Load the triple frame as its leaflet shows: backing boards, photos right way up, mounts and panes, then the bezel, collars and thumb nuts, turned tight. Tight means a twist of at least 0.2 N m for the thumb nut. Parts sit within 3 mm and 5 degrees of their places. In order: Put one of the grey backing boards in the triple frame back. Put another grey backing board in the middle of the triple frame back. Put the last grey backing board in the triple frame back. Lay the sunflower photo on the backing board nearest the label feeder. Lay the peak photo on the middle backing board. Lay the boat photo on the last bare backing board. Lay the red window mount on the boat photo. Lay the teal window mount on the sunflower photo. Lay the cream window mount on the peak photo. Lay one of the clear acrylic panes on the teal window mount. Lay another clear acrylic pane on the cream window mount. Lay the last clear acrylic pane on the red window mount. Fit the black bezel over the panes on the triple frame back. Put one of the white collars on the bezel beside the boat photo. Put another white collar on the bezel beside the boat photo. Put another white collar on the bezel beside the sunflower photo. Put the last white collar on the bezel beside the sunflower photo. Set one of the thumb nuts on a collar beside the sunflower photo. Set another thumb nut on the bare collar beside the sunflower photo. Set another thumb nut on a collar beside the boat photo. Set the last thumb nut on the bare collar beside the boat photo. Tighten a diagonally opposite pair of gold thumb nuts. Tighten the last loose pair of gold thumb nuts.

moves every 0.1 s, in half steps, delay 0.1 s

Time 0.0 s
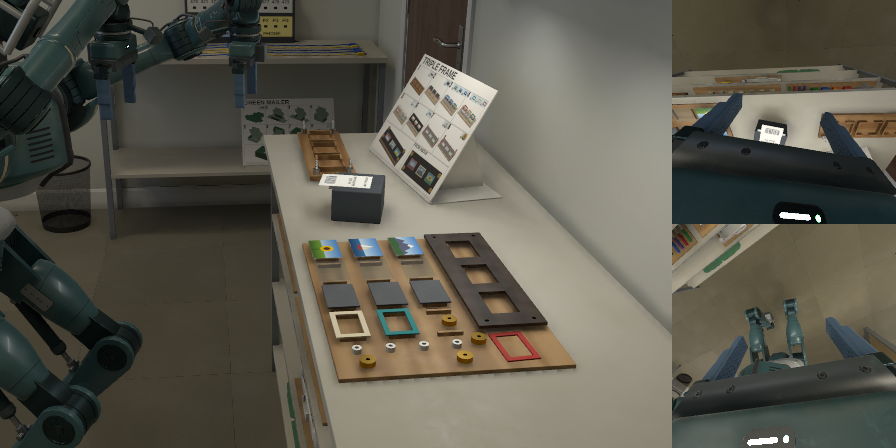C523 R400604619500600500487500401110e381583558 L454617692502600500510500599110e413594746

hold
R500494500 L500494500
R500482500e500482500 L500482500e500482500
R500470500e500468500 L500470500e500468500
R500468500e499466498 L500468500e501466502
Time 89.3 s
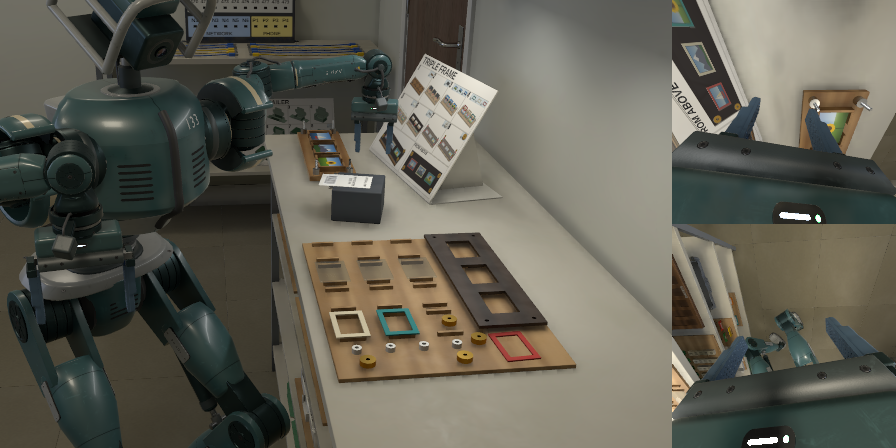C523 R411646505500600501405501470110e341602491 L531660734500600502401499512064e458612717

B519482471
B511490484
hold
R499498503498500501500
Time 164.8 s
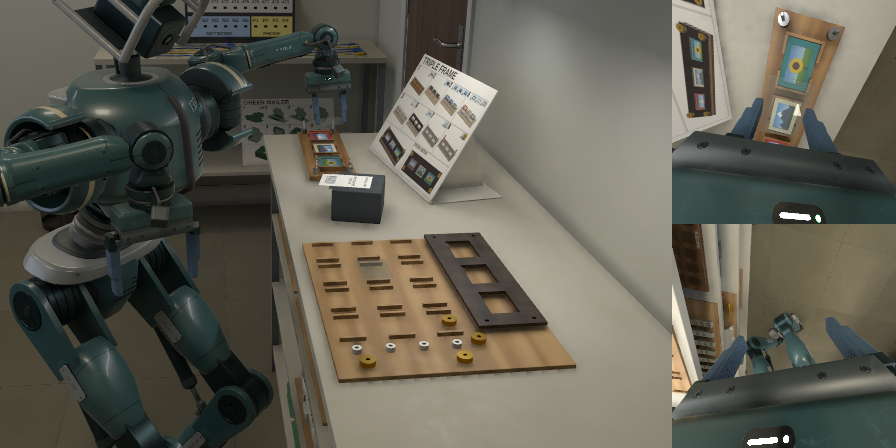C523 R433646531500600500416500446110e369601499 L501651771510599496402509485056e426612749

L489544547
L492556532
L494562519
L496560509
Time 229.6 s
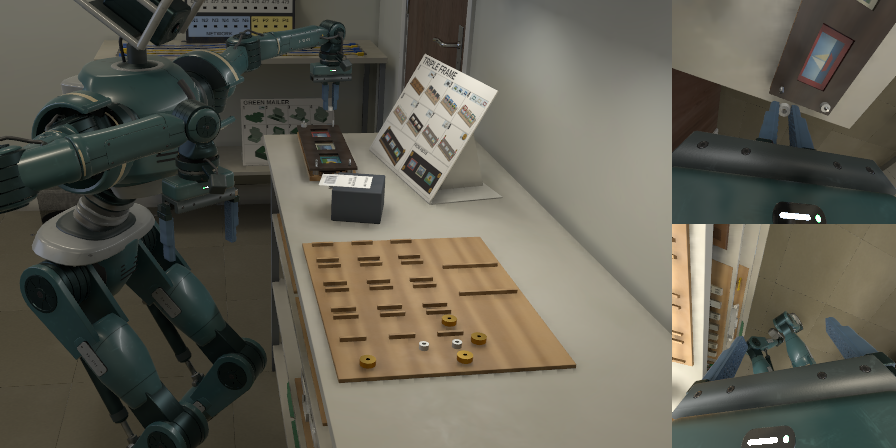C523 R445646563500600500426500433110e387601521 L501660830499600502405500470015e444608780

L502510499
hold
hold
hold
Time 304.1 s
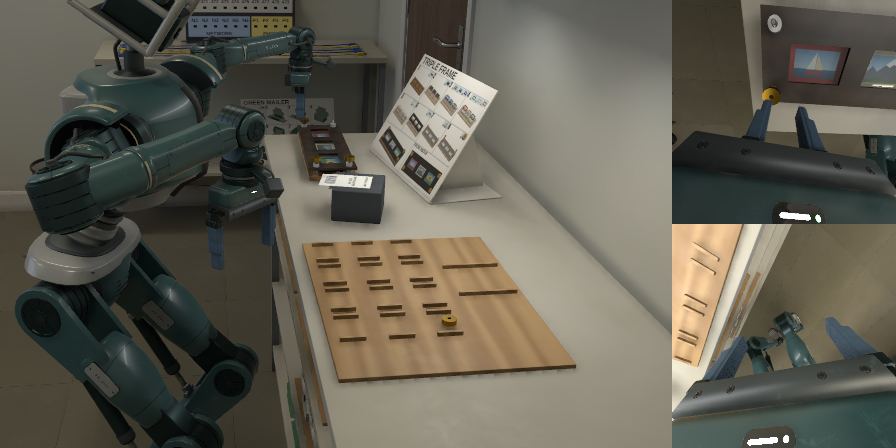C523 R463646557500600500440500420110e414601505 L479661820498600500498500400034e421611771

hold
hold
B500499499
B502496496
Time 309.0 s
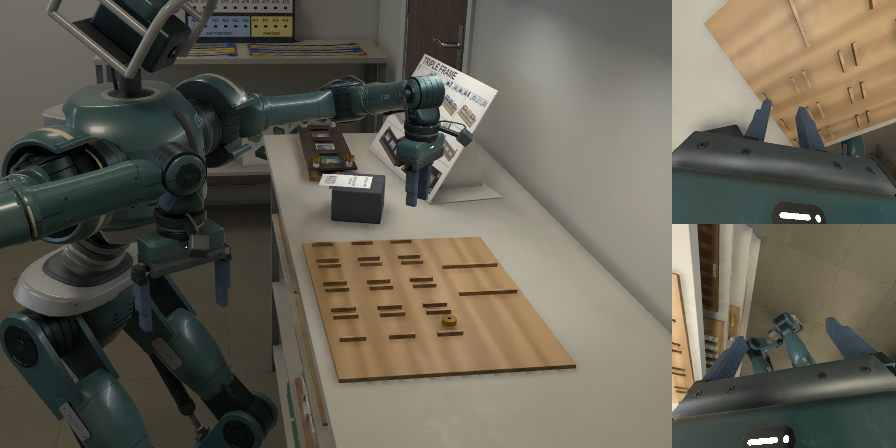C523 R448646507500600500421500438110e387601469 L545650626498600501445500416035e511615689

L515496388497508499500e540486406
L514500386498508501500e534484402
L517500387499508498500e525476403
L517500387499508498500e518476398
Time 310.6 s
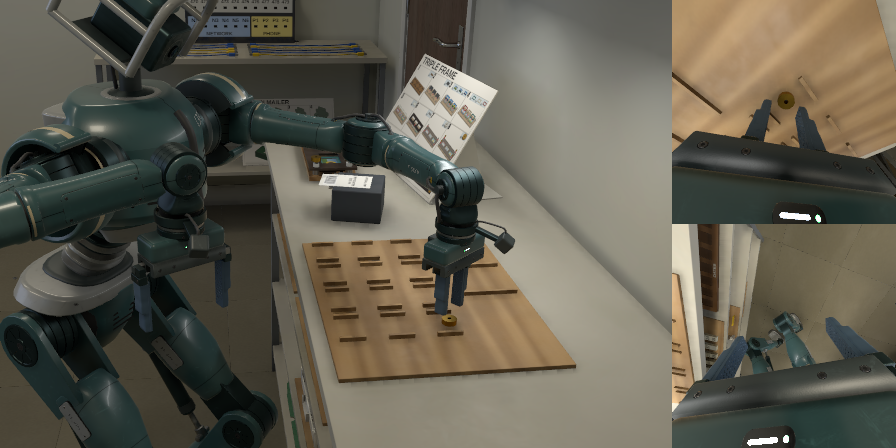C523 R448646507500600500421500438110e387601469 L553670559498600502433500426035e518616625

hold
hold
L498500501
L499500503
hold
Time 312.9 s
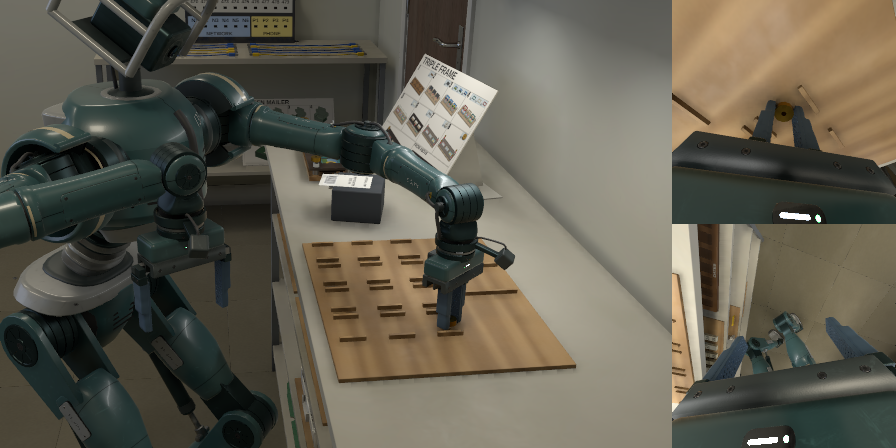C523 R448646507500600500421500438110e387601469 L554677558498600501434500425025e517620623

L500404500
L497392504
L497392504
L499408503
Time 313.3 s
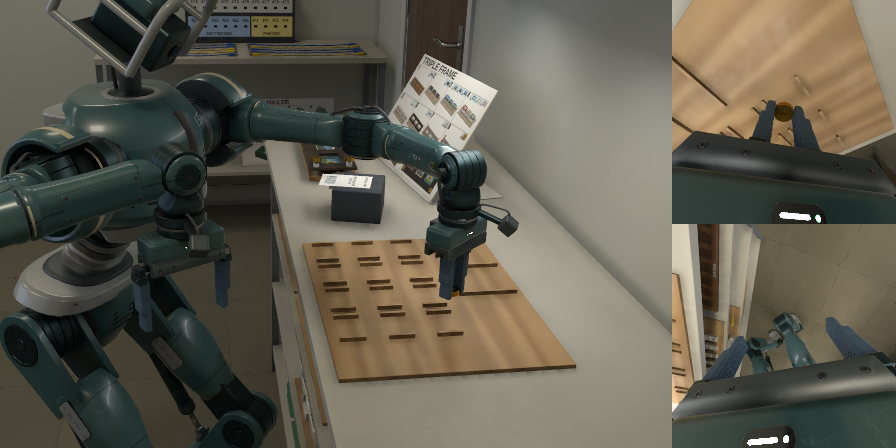C523 R448646507500600500421500438110e387601469 L554660558499600501434500425025e517611623

L500448500
L500482500
L500500500
hold
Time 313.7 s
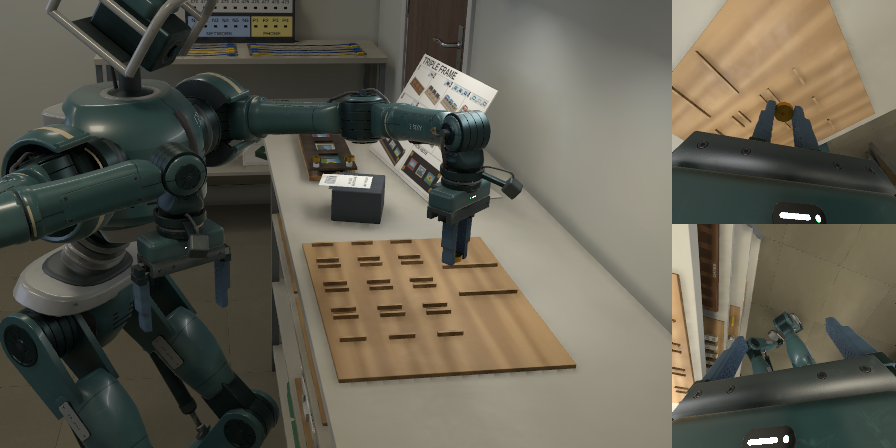C523 R448646507500600500421500438110e387601469 L554647558498600501434500425025e516605622

B500501501
B498504505
B494511513
B489518523
B485525532
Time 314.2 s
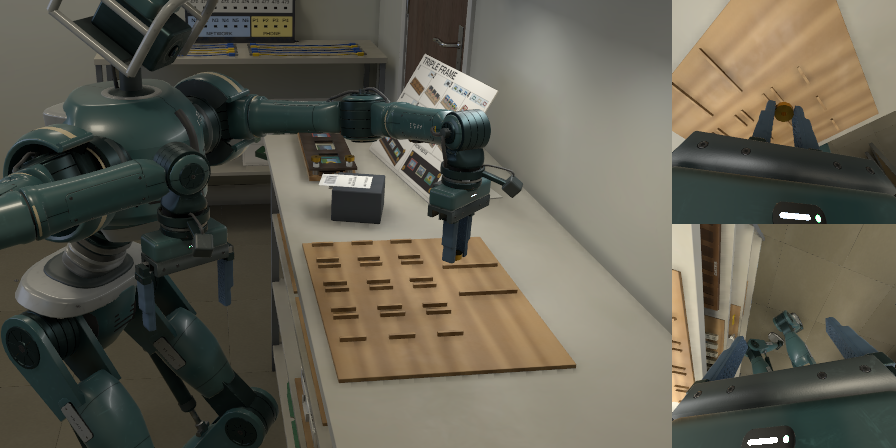C523 R449646509500600500422500437110e389601471 L554647562498600502435500424025e516605626

B482530538
B481532541
B480533543
B481531541
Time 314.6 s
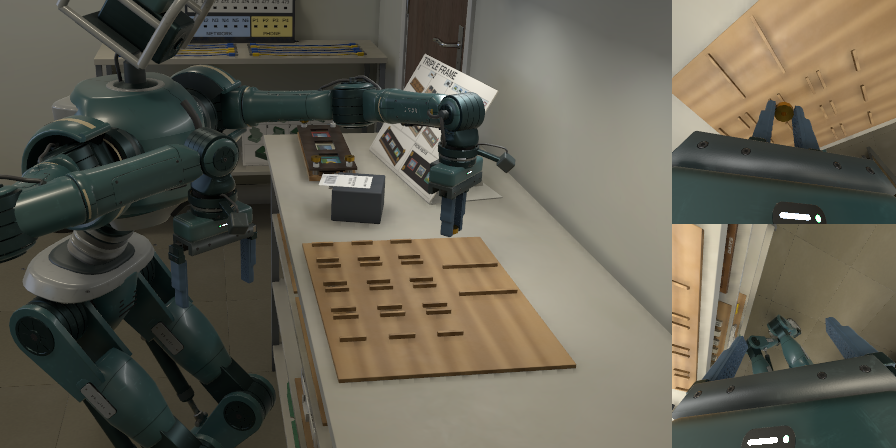C523 R457646528500600500429500429110e401601483 L556647592498600501444500417025e511605650

B483528536
B486523530
B490517522
B495510512
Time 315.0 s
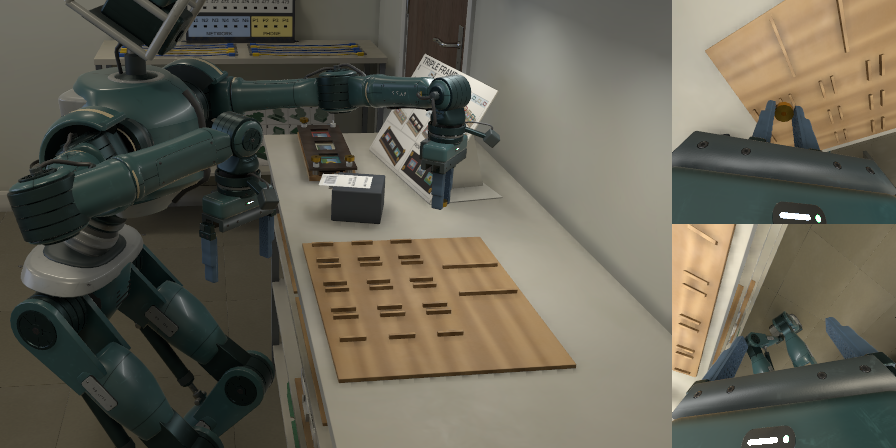C523 R463646548500600500437500422110e412601497 L555647622498600501453500412025e504605675

B498505505
B498506507
B497512516
B495520524
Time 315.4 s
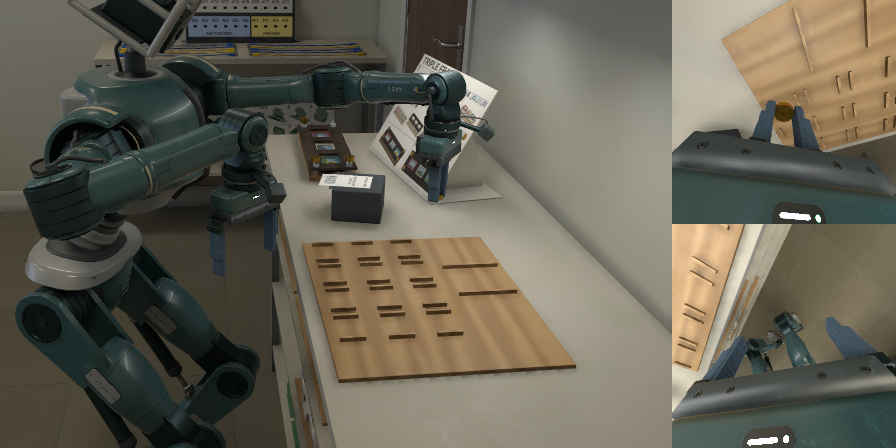C523 R464646553500600500440500420110e415601501 L554647629498600501456500410025e502605682

B493527531
B491532536
B490534539
B490534540
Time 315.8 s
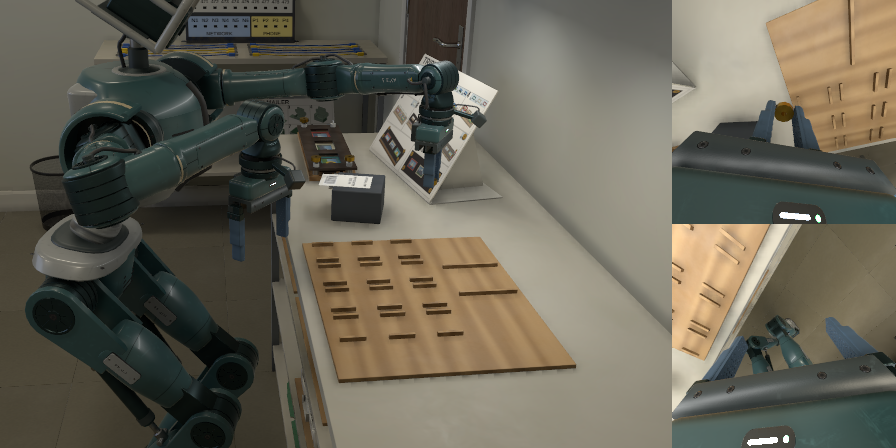C523 R470646569500600500447500416110e426601513 L553647653498600501463500407025e497605700

B490533539
B491531535
B493526530
B495520524
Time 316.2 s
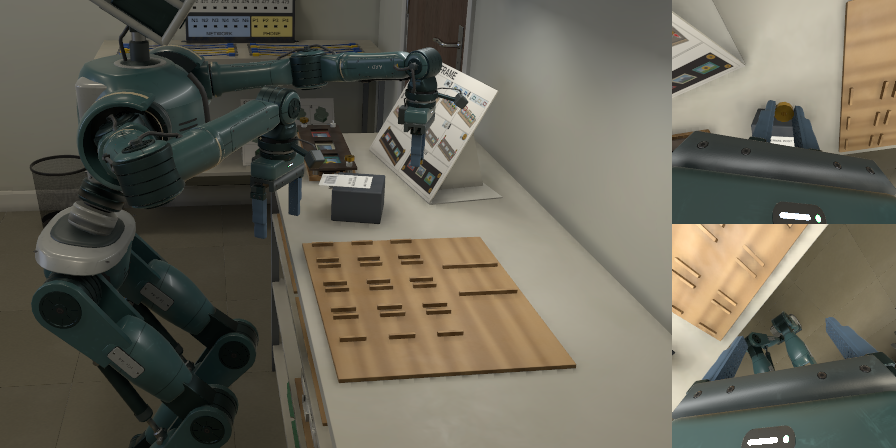C523 R475646592500600500456500410110e438601531 L548647684498600500474500403025e487605725

B496514517
B498507508
B500504505
B501508510
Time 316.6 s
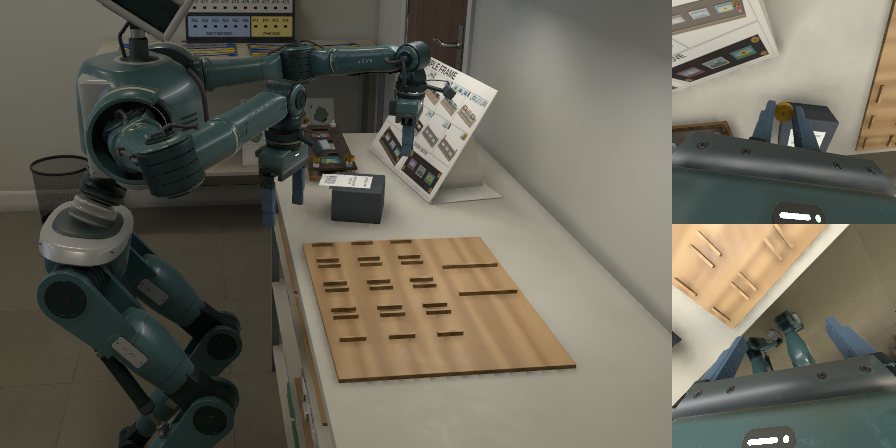C523 R477646602500600500461500408110e442601539 L545647699498600500479500402025e481605736

B500516519
B500523527
B500529534
B500532538
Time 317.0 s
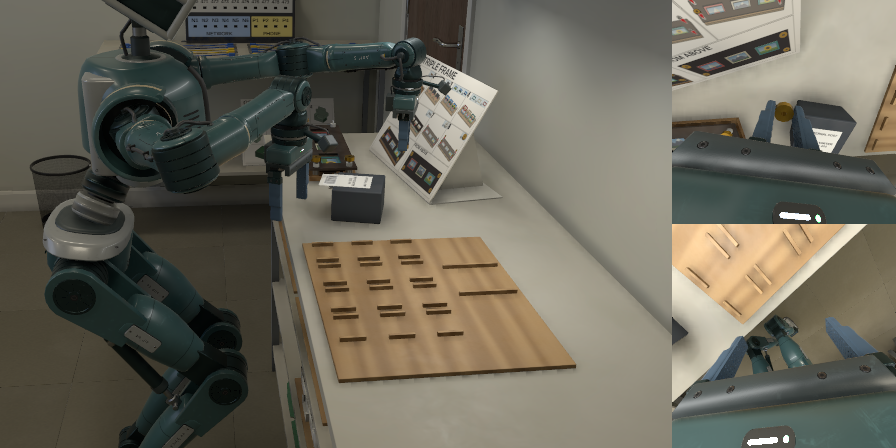C523 R480646612500600500466500406110e448601547 L543647711498600500484500401025e478605746

B499535541
B499535541
B499533539
B500530536
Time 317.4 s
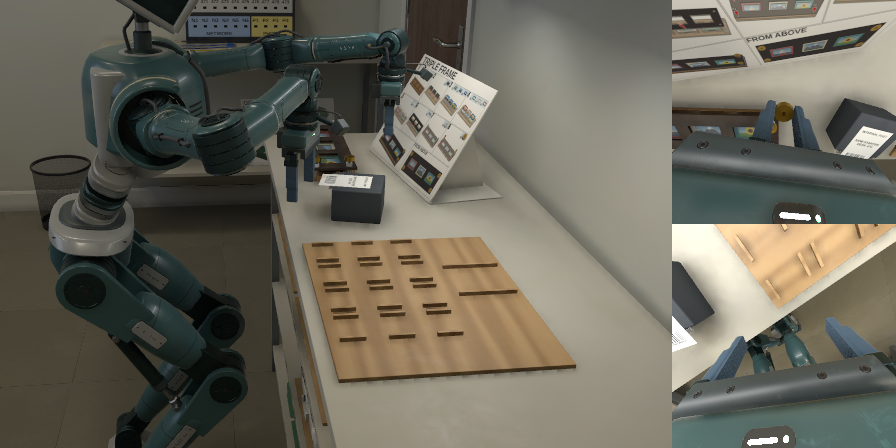C523 R484646636500600500477500403110e460601568 L535647742498600500495500400025e467605769

B500525530
B500519523
B500511514
hold
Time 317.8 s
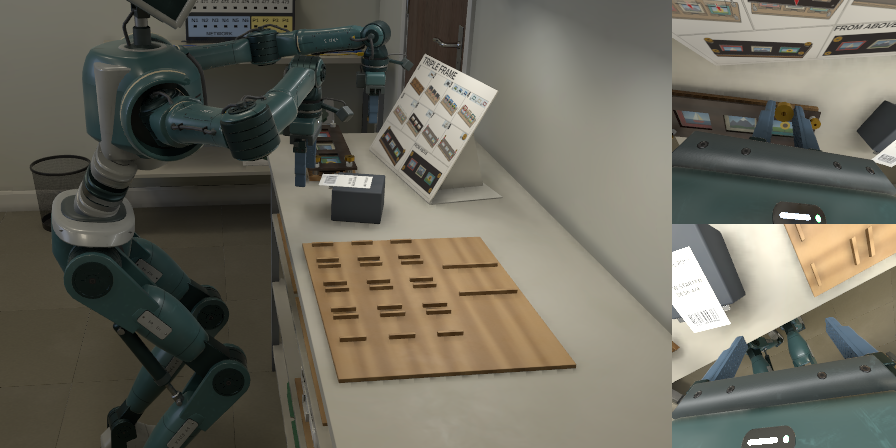C523 R486646655500600500486500401110e468601585 L527647765498600499505500400025e456605786

hold
hold
hold
hold
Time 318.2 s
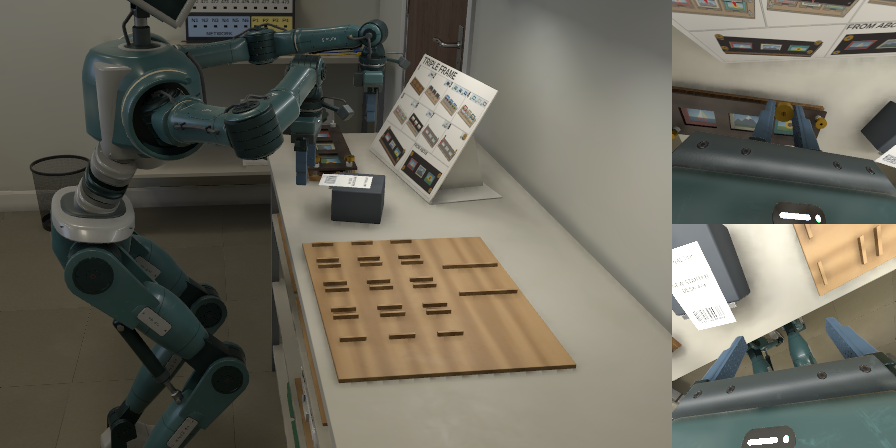C523 R486646656500600500486500401110e469601587 L526647767498600500505500400025e455605787

hold
L497500504
L485504526
L470510555
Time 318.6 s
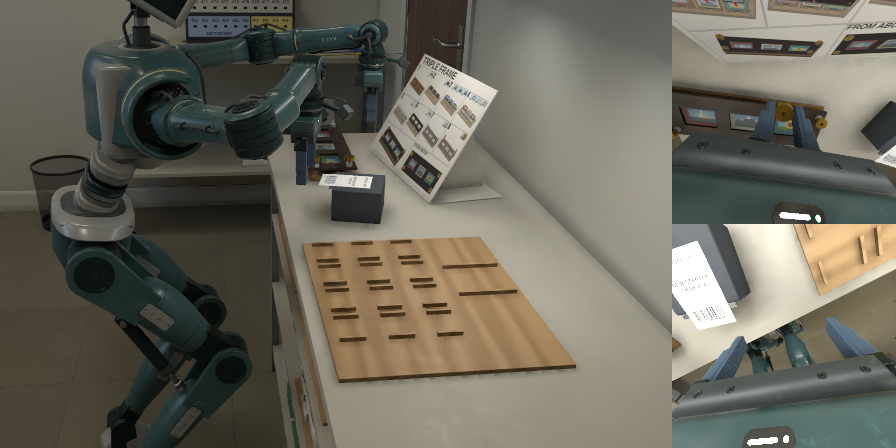C523 R486646656500600500486500401110e469601587 L526647767498600500505500400025e455605787

L459514581
L454516593
L448516598
L444516603
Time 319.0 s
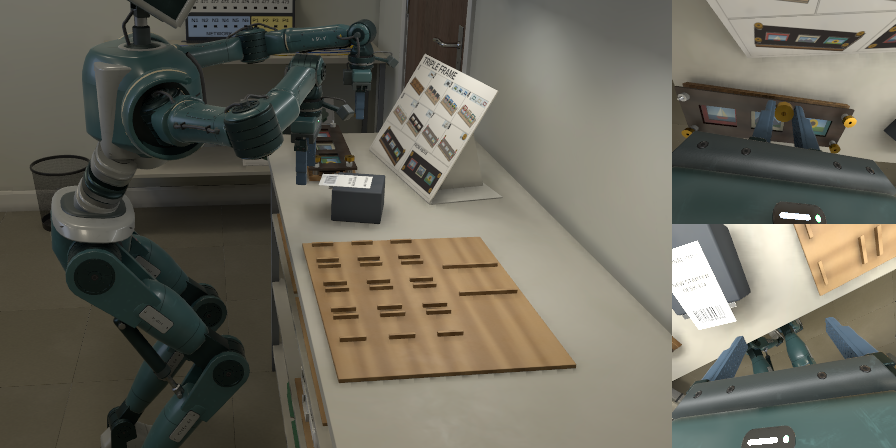C523 R486646656500600500487500401110e469601587 L519650782498600500505500400025e447607801

L443518605
L447522605
L451522603
L453518602
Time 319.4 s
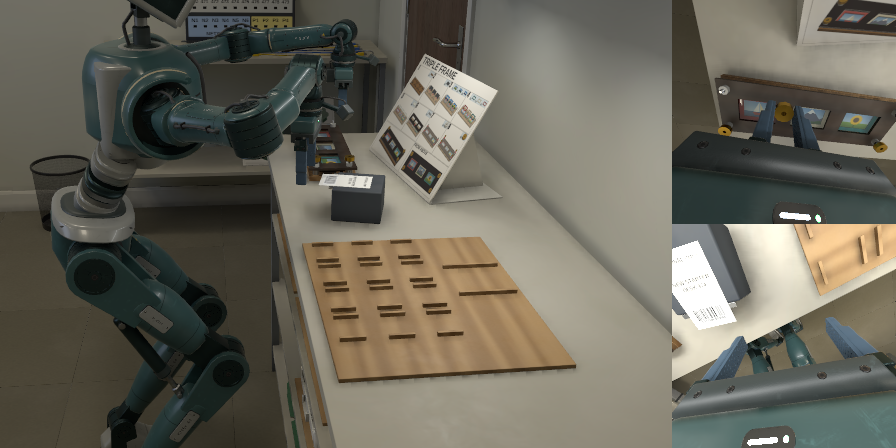C523 R486646656500600500486500401110e469601587 L507654804498600500505500400025e434610815

L453518595
L459520585
L475532554
L492540523
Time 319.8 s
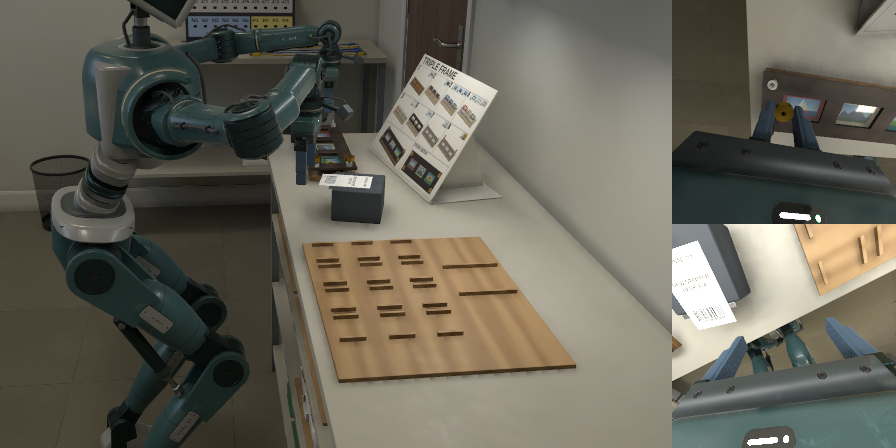C523 R486646656500600500486500401110e469601587 L498658824498600499505500400025e424612823

L500530504
hold
hold
hold
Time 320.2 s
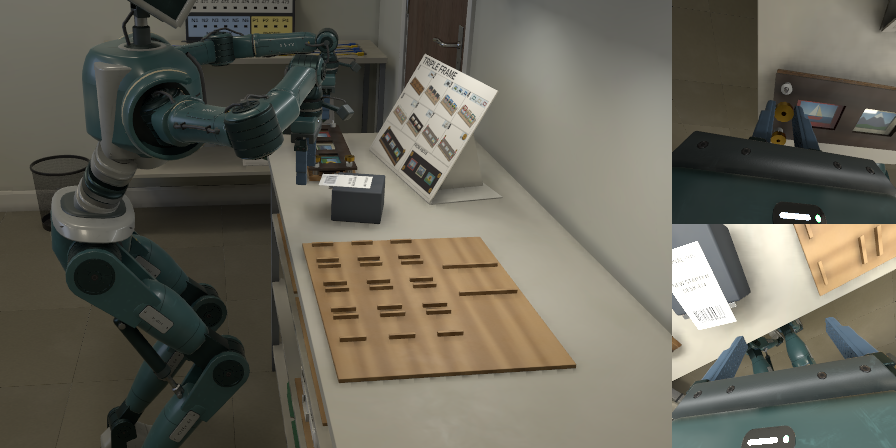C523 R486646656500600500486500401110e469601587 L497664828498600500505500400025e422614823

hold
hold
L501500497
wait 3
L507502505
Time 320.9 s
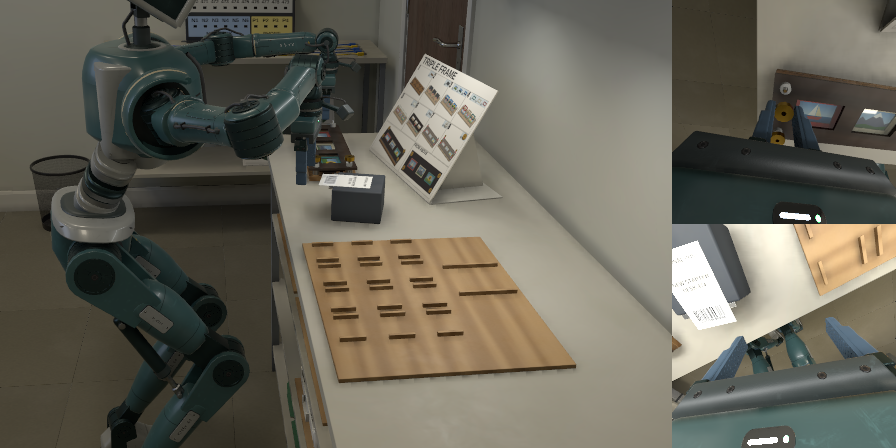C523 R486646656500600500487500401110e469601587 L497664827498600500505500400025e422614823

L514504509
hold
L504500503
hold
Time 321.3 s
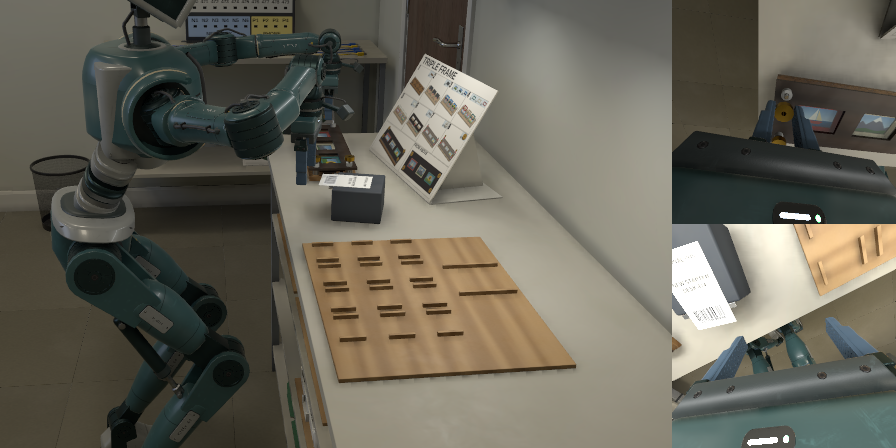C523 R486646656500600500486500401110e469601587 L499664828498600500505500400025e424614822

hold
L517502498
L529504496
L523506497
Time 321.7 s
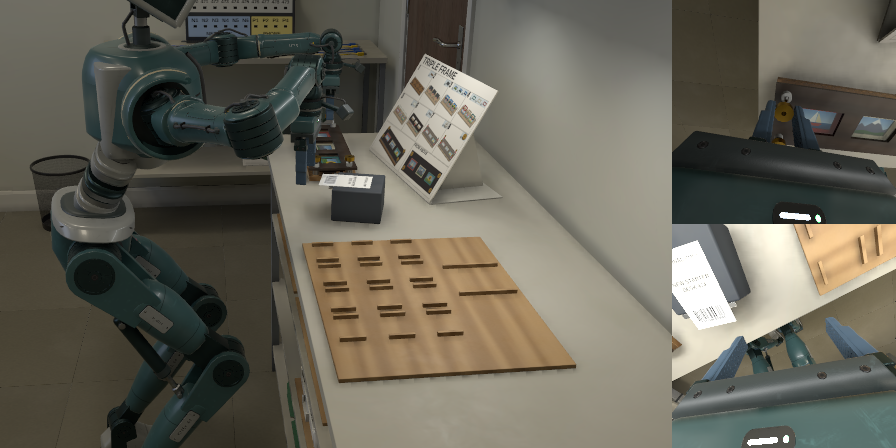C523 R486646656500600500487500401110e469601587 L501664828498600499505500400025e425614821

L509506500
L501506502
L500508500
L500508500
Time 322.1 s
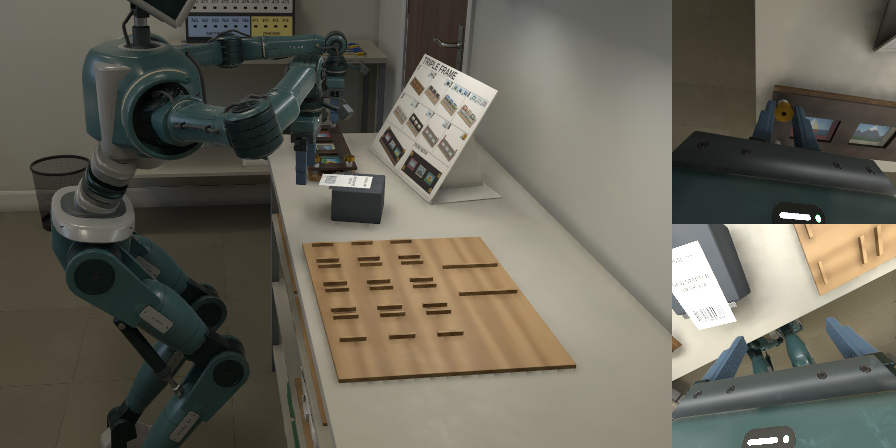C523 R486646656500600500487500401110e469601587 L503666828498600500505500400025e429615819

L500512500
hold
hold
L501508497
L500504496
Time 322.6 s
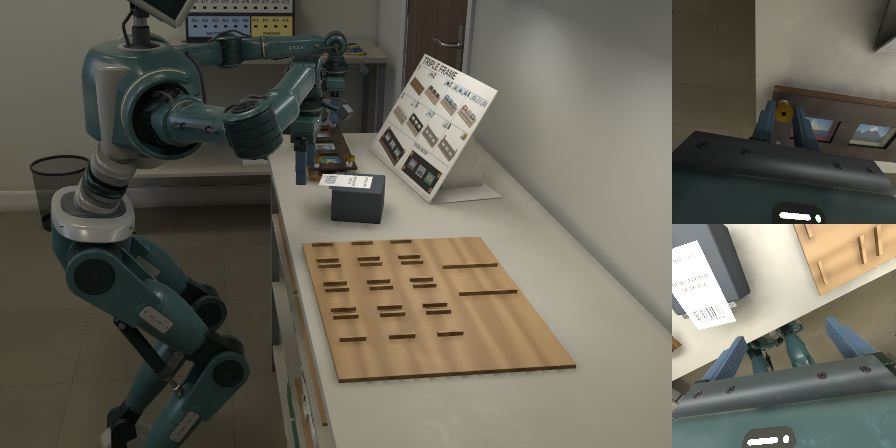C523 R486646656500600500487500401110e469601587 L503666828498600500506500400025e429615819

L502504495
L504504498
L503504501
L502504504
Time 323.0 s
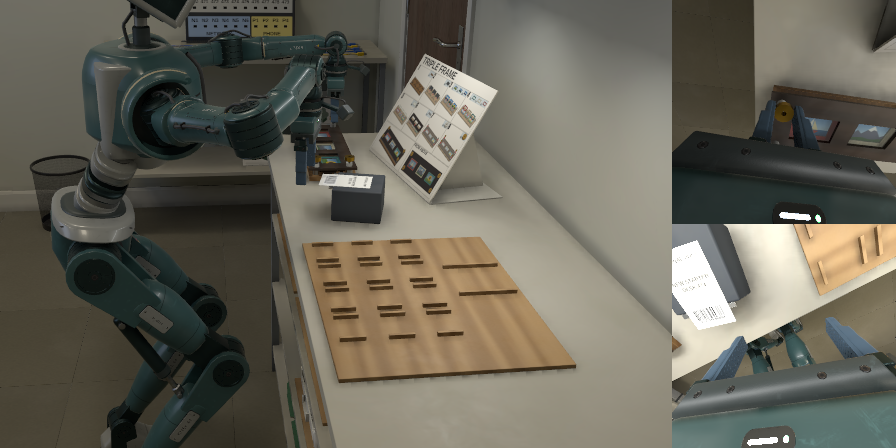C523 R486646656500600500486500401110e469601587 L504666827498600500506500400025e429615819

L497504504
L496506505
L495506503
L494506501
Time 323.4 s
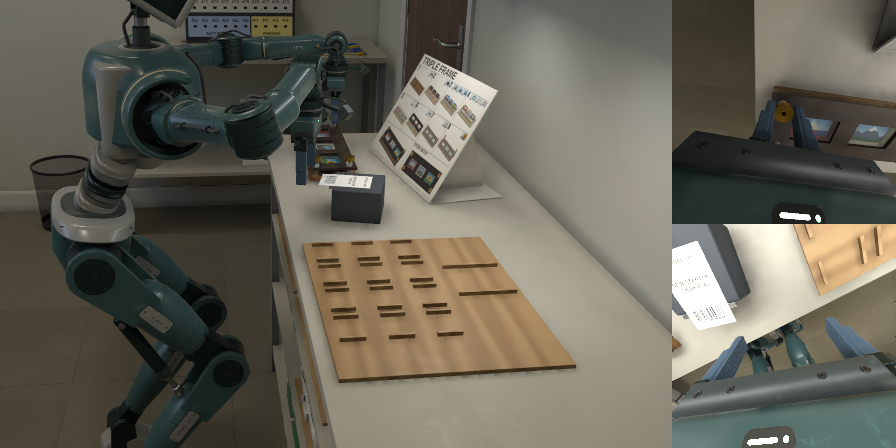C523 R486646656500600500486500401110e469601587 L504666828498600500505500400025e429615819

L496508500
L498512501
L500512500
hold
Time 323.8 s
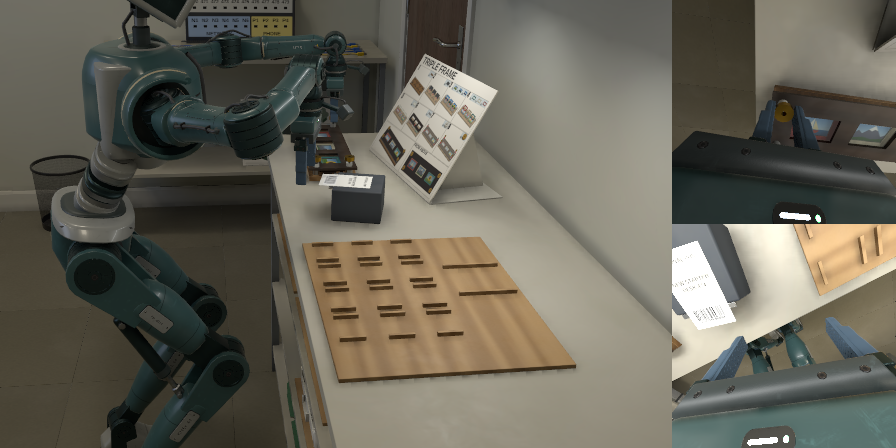C523 R486646656500600500487500401110e469601587 L503666828499600500505500400025e428615820

hold
L498502501
L496494500
L486492499
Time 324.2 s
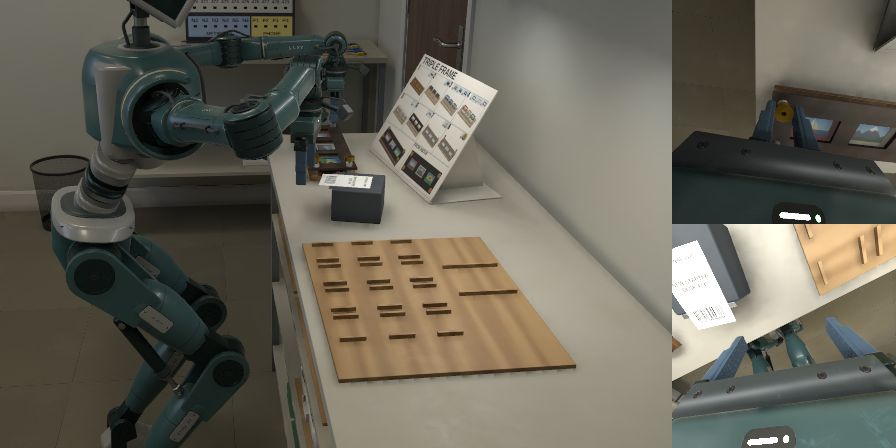C523 R486646656500600500487500401110e469601587 L503666828498600500505500400025e429615819

L478494496
L481498499
L493500499
hold
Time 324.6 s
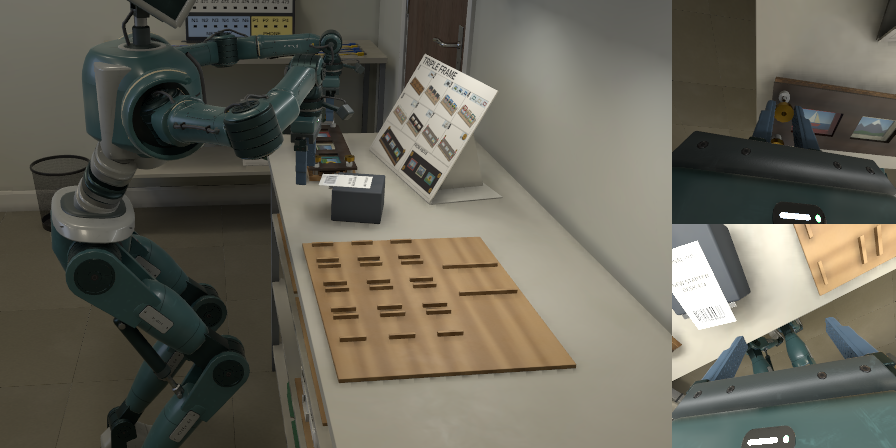C523 R486646656500600500487500401110e469601587 L500665828498600500505500400025e425615822

hold
L514500504
L524500507
L521502505
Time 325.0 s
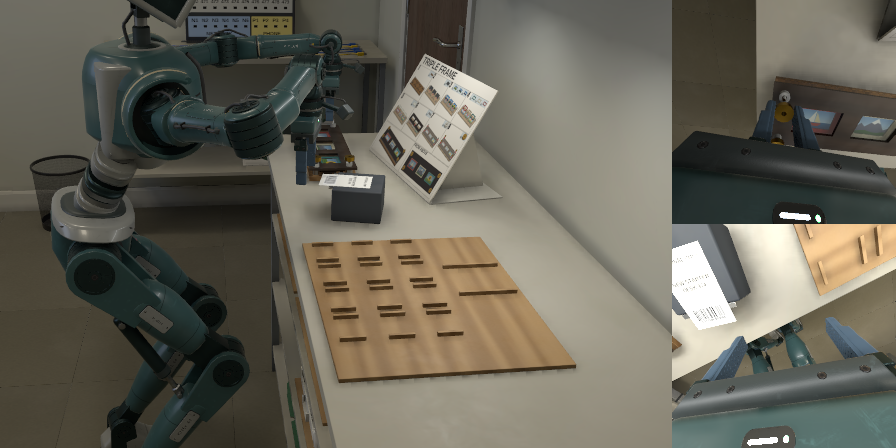C523 R486646656500600500487500401110e469601587 L501665828498600500505500400025e426615821

hold
L498504501
L497508499
L498510501
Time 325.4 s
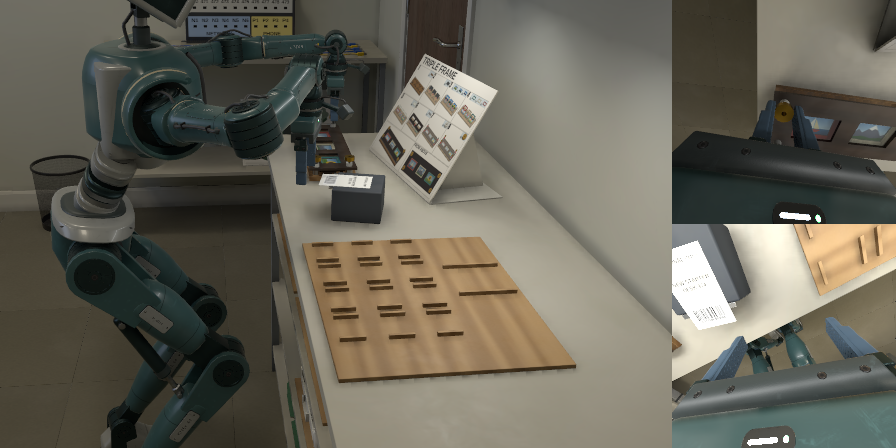C523 R486646656500600500487500401110e469601587 L503665828498600500505500400025e429615819

L500510500
hold
hold
R501504531500490500460 L500504500500500500515
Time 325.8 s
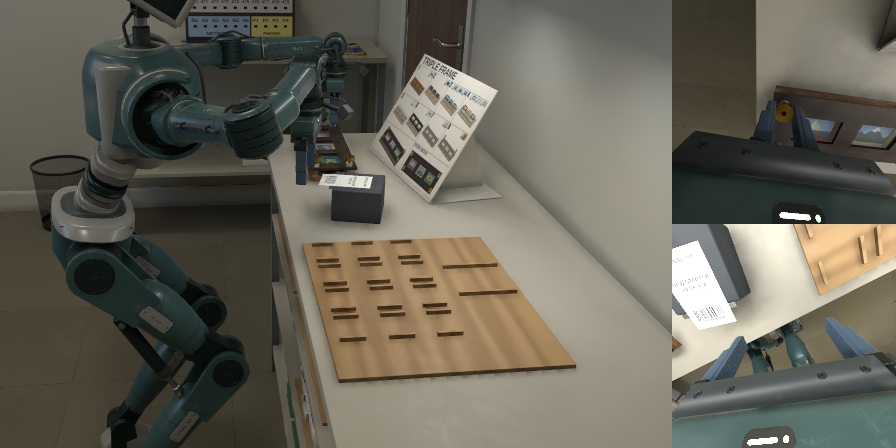C523 R486646656500600500487500401110e469601587 L503667828498600500505500400024e428615820

R502506567500480500460 L500502500500500500511
R505510595500474500460 L501488502
R505514606500470500460 L500474500
R503518612500466500460e566472603 L501470497
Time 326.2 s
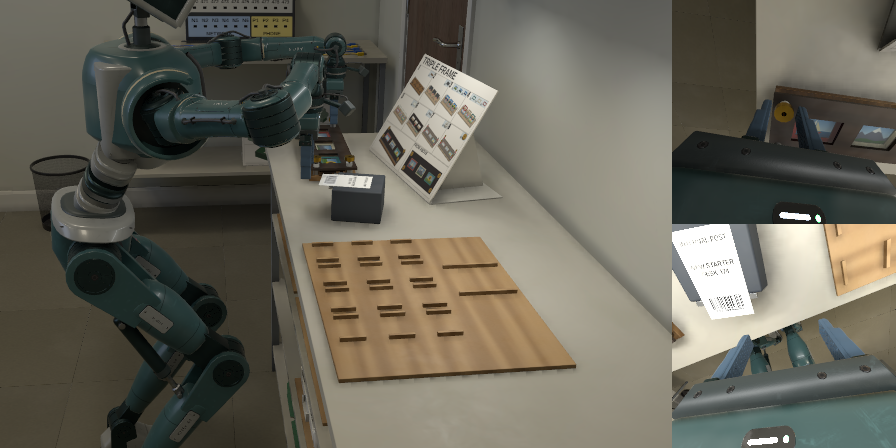C523 R487647668500600500498500400088e478597596 L503666829498600500505500400035e428615820

R501518613500466500460e558478608 L499478498500492500500
R501516613502466499462e548486611 L500486500500454500500
R501516613503466501500e540496608 L500494500500414500500
R504514609503466501500e531500608 L500500500500392500500
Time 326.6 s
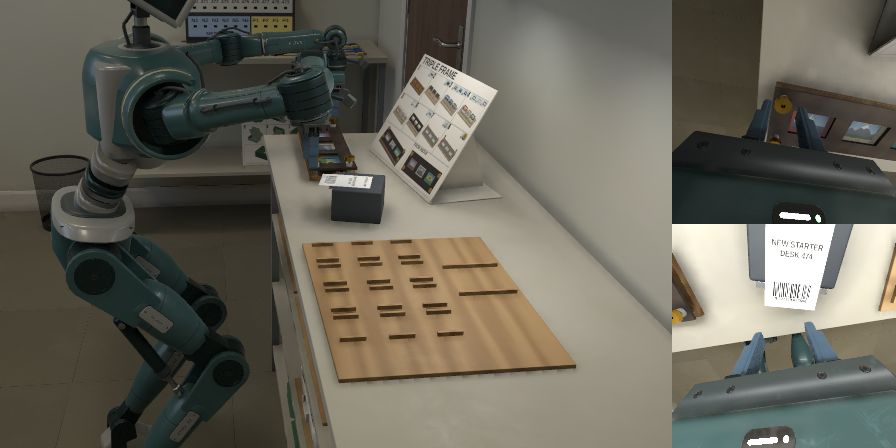C523 R488651690500600499522499403052e491593619 L503661828498600500518500402035e428613820

R504514609502466499500e523504610 L500502500500386500500
R503512612502466499500e514504611 L500502500500386500500
R503512616502466499500 L500500500500386500500
R507512619502466499500 L500500500500386500500
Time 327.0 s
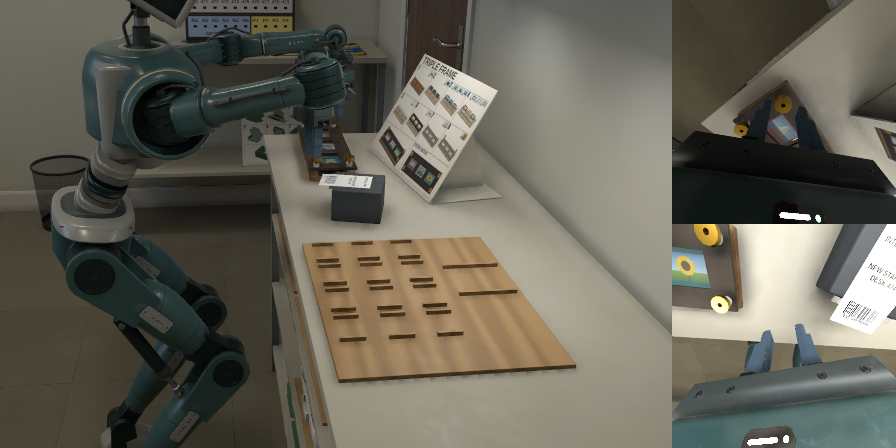C523 R490654713499600500546500411032e496593642 L502661828499600499583500445035e429614819

R508514612500468500500 L500500500500386500500
R508522579500476500500 L500500500500384500500
R506528540502488499500 L500500500499392498503
R507520512 L499498498500422500500
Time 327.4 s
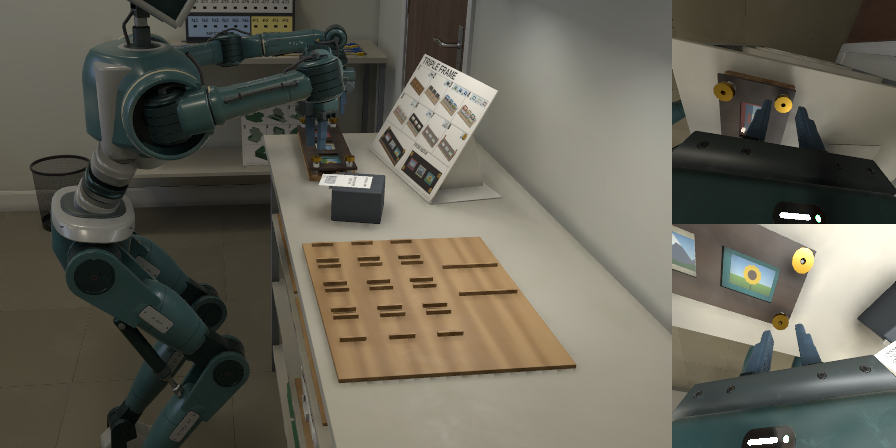C523 R492657735499600499564500423032e495597664 L502661828501600499597500524035e429614819

L500500500500454500495
L500500500500466500500
L499500498500468500500
L499500498500472500500
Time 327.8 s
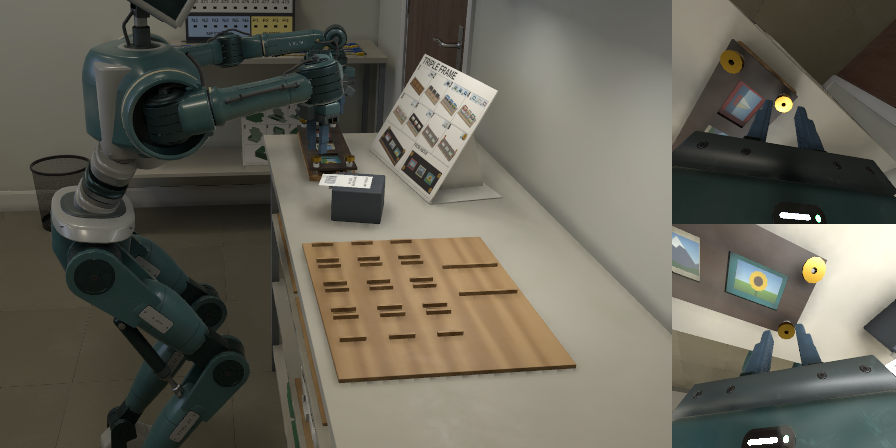C523 R493660736500600500565500424032e495598665 L502661827502600499578499563032e429614819

L500500500500478500500
hold
hold
hold
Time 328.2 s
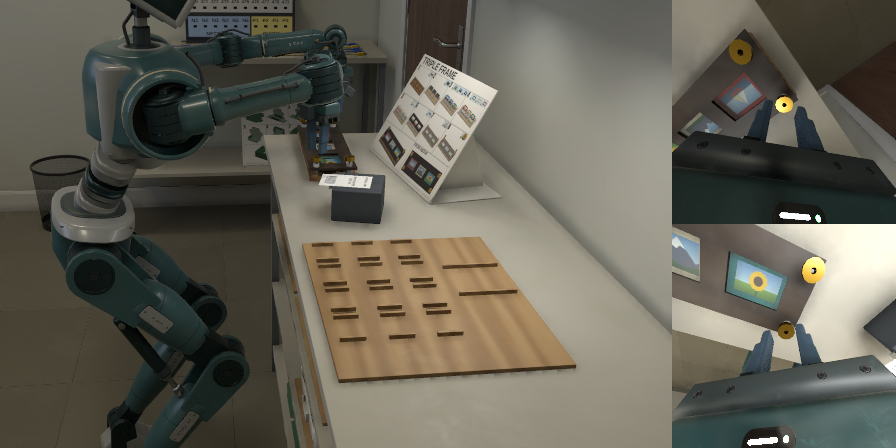C523 R493660736500600500565500424032e495598665 L502661827502600499567499574032e429614819

R498516496 L498514501
R496532493 L499530503
R497538495 L499536503
R497532499 L500530500
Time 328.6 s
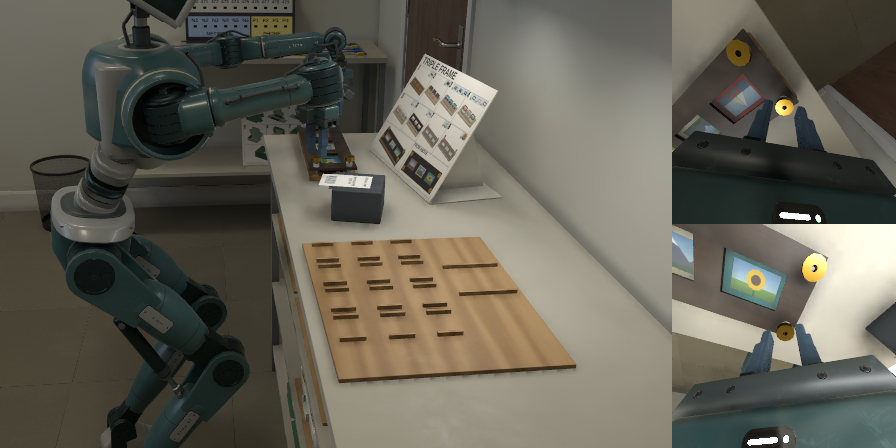C523 R492663736500600500565500424032e496600665 L502664827502600499567499574032e428616820

R498518501 L499518498
R500506500 L499506498500498500500
L500500500
R500500500500498500486 L500500500500500500486
